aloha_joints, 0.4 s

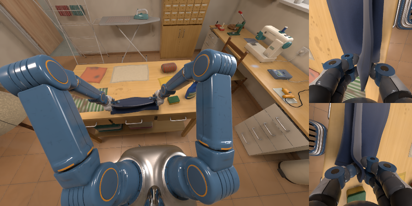R joints -7 51 -4 108 -9 4 -1, 520 -57 946, 30 29 -91, 93 14 34, 0, tips 0 -11 113, 16 9 114, -15 10 114. L joints 4 42 -18 112 -26 3 9, 497 291 947, 33 0 -94, -94 -3 -33, 0, tips 0 9 113, 16 -11 114, -15 -11 114. Torso joints 290. Camera 50 -5 1613, 56 -4 -83, -7 -100 0
[0.071, 0.737, -0.316, 1.956, -0.446, 0.052, 0.153, 0.00, 0.000, 0.009, 0.113, 0.016, -0.011, 0.114, -0.015, -0.011, 0.114, -0.116, 0.897, -0.071, 1.877, -0.154, 0.074, -0.010, 0.00, 0.000, -0.011, 0.113, 0.016, 0.009, 0.114, -0.015, 0.010, 0.114, 0.290]

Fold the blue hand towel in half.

[0.102, 0.837, -0.267, 1.793, -0.423, 0.169, 0.158, 0.00, 0.000, 0.006, 0.110, 0.015, -0.009, 0.113, -0.015, -0.009, 0.113, -0.065, 1.003, -0.034, 1.675, -0.159, 0.224, -0.033, 0.00, 0.000, -0.007, 0.110, 0.015, 0.007, 0.113, -0.015, 0.006, 0.113, 0.290]
